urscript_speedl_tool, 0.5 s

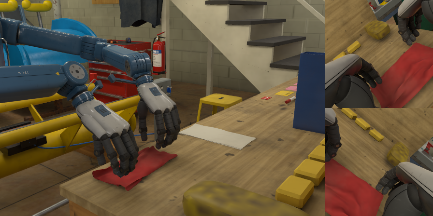R -141 428 906, 2 100 3, 86 0 -51, 78, tips 21 17 177, 30 116 179, 6 116 178, -18 117 173, -39 120 155. L -37 429 1092, -5 100 -5, -65 0 76, 66, tips 21 -23 177, 30 -110 178, 5 -110 178, -18 -111 173, -39 -114 155. Camera 1345, 0 28 96, 100 1 0

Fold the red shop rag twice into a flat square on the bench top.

speedl(in_tool([-0.002, 0.014, 0.001, 0.00, 0.00, 0.00]), a=5) # right
rq_move(110) # right
set_thumb([0.000, 0.000, 0.000]) # right
set_index([0.000, 0.000, 0.000]) # right
set_middle([0.000, 0.000, 0.000]) # right
set_ring([0.000, 0.000, 0.000]) # right
set_little([0.000, 0.000, 0.000]) # right
speedl(in_tool([-0.001, -0.006, 0.001, 0.00, 0.00, 0.00]), a=5) # left
rq_move(131) # left
set_thumb([0.000, 0.000, 0.000]) # left
set_index([0.000, 0.000, 0.000]) # left
set_middle([0.000, 0.000, 0.000]) # left
set_ring([0.000, 0.000, 0.000]) # left
set_little([0.000, 0.000, 0.000]) # left
